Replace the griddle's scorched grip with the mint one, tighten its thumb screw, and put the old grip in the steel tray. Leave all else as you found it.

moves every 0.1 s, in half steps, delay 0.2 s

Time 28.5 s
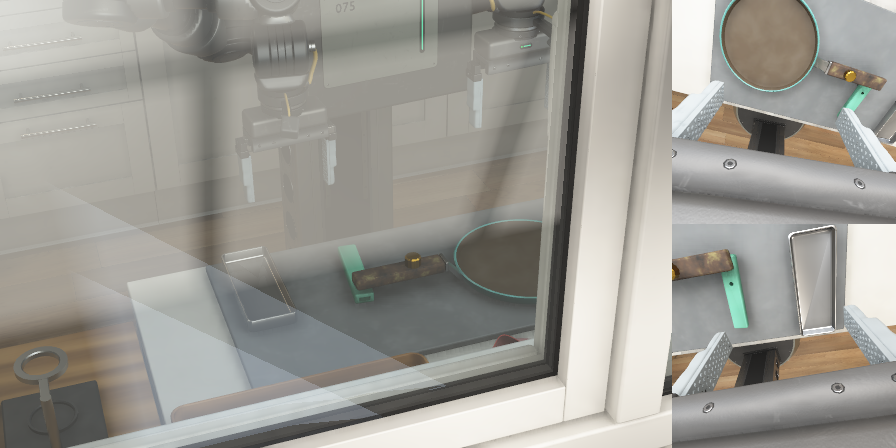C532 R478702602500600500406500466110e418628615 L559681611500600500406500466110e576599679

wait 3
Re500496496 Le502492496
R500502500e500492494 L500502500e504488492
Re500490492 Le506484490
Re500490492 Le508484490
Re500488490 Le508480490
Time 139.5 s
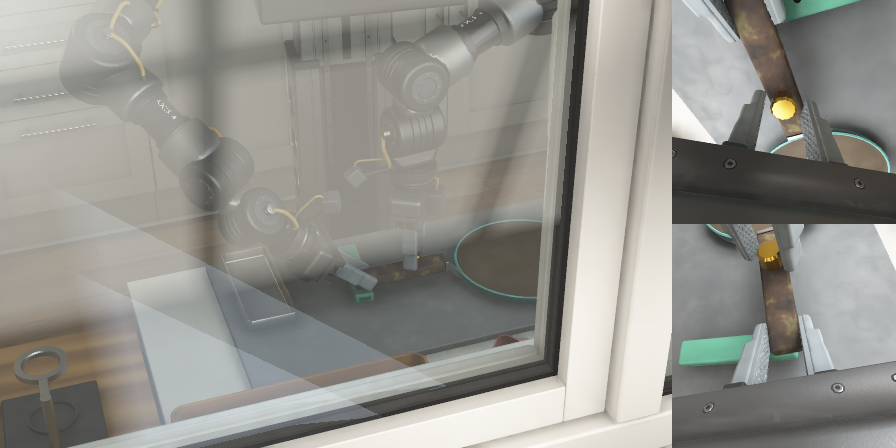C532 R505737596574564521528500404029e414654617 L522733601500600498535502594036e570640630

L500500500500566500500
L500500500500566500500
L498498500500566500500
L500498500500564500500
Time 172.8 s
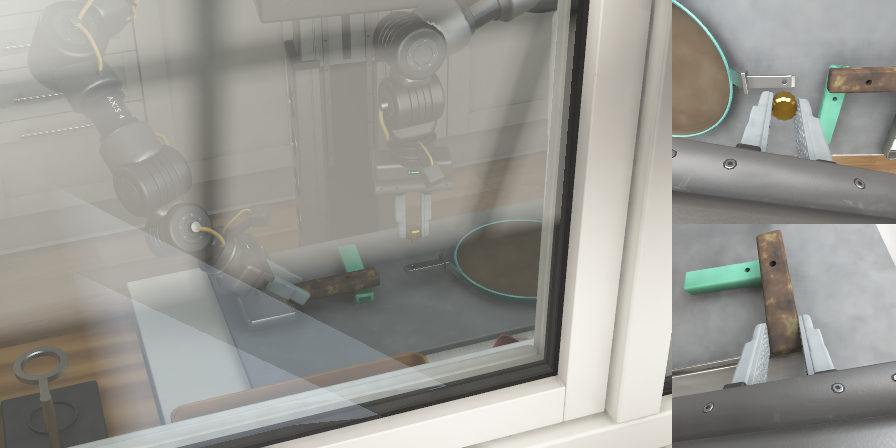C532 R480737589573565521528500404029e403651621 L522722601501600501400501497022e570632629

hold
R500498500500508500500
R498494502500516500500
R497490507500522498500
R493486507500526498500
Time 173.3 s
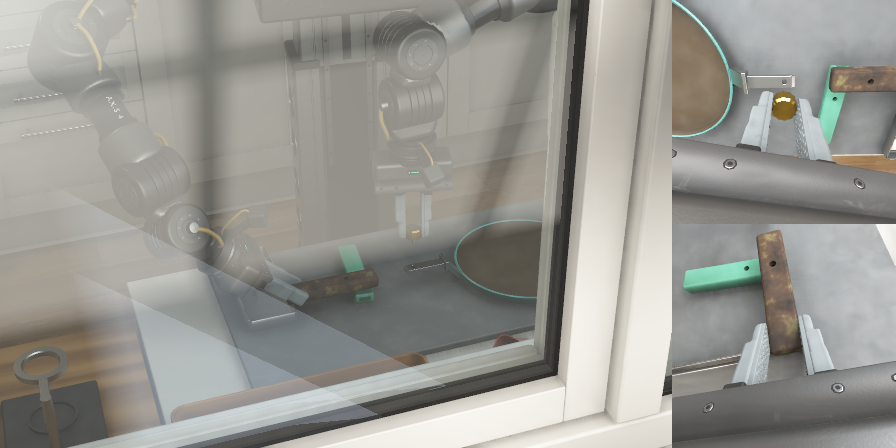C532 R480737589574565520526500404029e402651622 L522722601501600501400501497022e570632629

R492484512500528500500
R491484514500530500500e449496531
R491484516500532500500 Le500492502
R488488519500534498500
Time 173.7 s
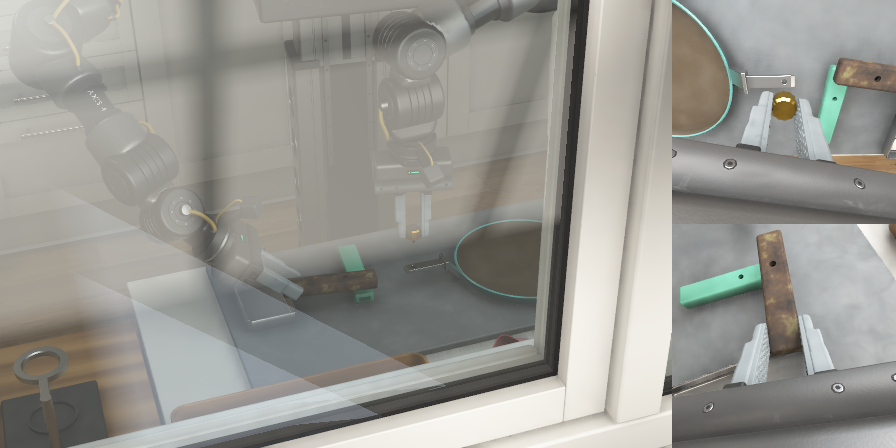C532 R479735590576565507509500400029e393652627 L522722601501600501400501497022e570632629

R486490523500536498500
R483496526500538498500
R484496524500538498500
R483500526500538500500
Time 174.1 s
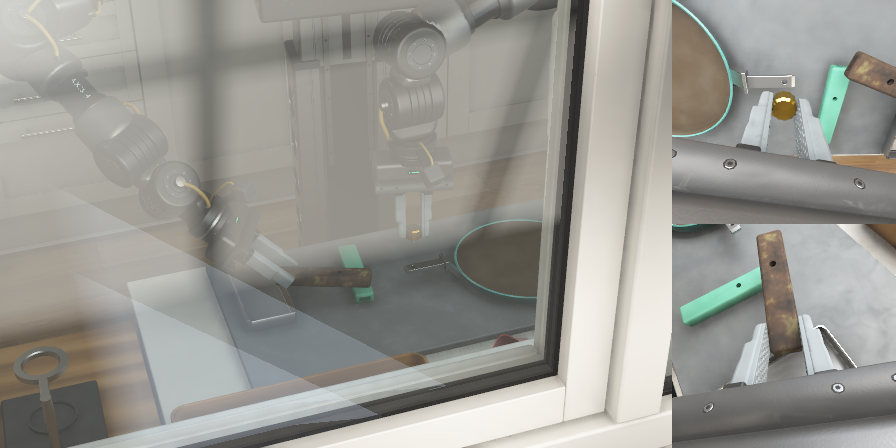C532 R477733594575565489485500401029e383652635 L522722601501600501400501498022e570631629

R483500528500540500500
R483498528500540500500
R481498528500540500500
R479498527500540500500
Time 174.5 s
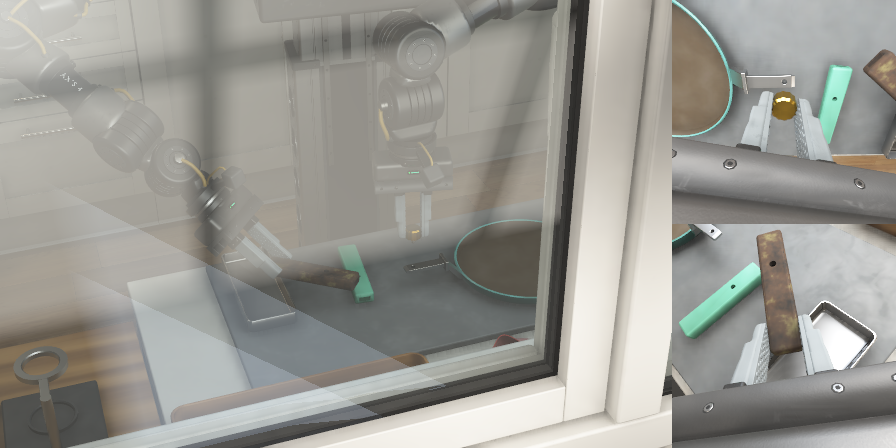C532 R473733599570564468459499409029e376654643 L522722601501600501400501498022e570631629

R481500526500540498500e488522523
R481500526500538498500
R481498526500538500500
R481496524500538500500
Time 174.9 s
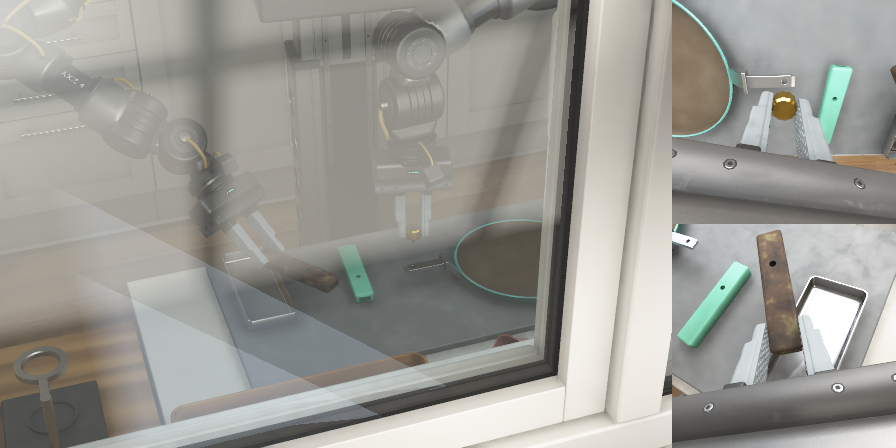C532 R469732604558564450435500424029e372658649 L522722601501600500400501498022e570632629

R482498522498536500500
R482502522498534500500
R482508520498532500500
R483512516500530500500
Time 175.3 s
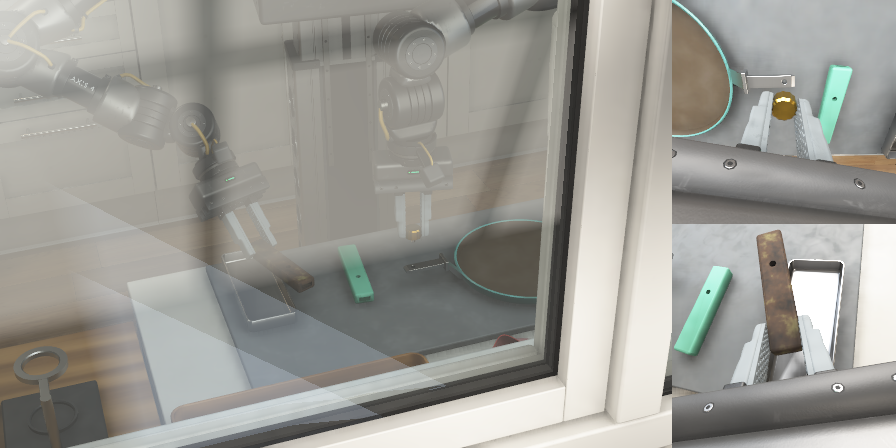C532 R465732609543564437417500444029e372665653 L522722601501600501400501498022e570632629

R486518511500526500500
R491520508498524500500
R495524505498518500500
R496526503498514500500
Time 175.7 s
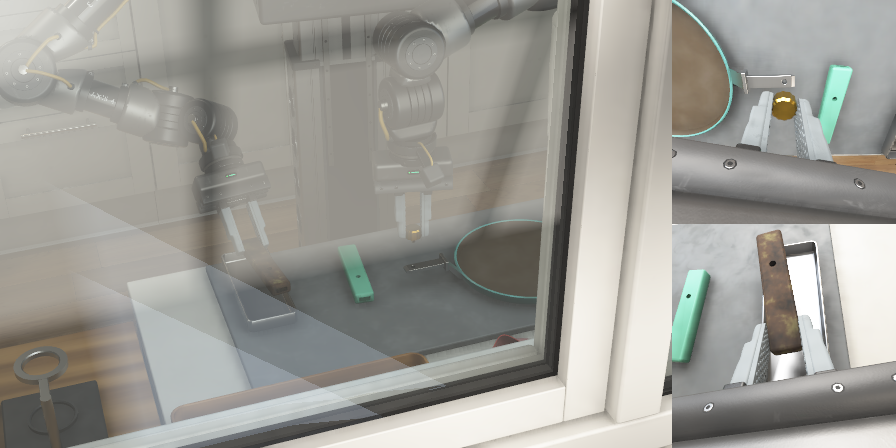C532 R461734613529565430407500462029e375678659 L522722601501600501400501497022e570632629

R500522498
R500518498e512512500
R502512500
R502508500
